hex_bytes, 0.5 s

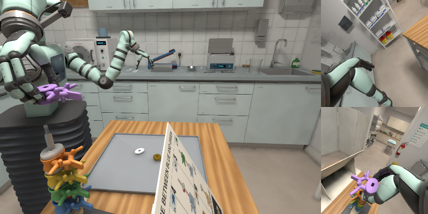R -204 93 312, 40 92 -3, -10 1 -100, 37, tips 13 14 104, 17 63 105, 4 63 105. L -101 196 1156, 0 100 0, -98 0 -19, 81, tips 13 10 103, 18 -89 104, 3 -90 105. Base. Camera 1305, 0 37 93, 100 1 0

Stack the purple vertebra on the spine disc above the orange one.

7939288F27178079FFBA17FA7DD80480481D807800800800800800800800800800000800800800800800800800800800800800800
